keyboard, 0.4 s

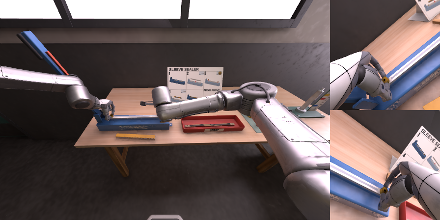R -20 458 493, 1 100 0, 8 0 100, 7, tips 17 34 123, 19 67 124, 7 49 68, -11 47 60. L -323 459 483, 1 100 0, -8 0 -100, 7, tips 17 -35 122, 18 -68 124, 7 -49 67, -11 -47 60. Base. Head 0 40. Camera 550, 0 65 76, 100 0 0

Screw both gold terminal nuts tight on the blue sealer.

R> q40 z7 thumb -1 -6 0 index -1 6 0 middle 0 -1 6 ring 0 -2 5 L> q39 z6 thumb -1 4 0 index -1 -5 0
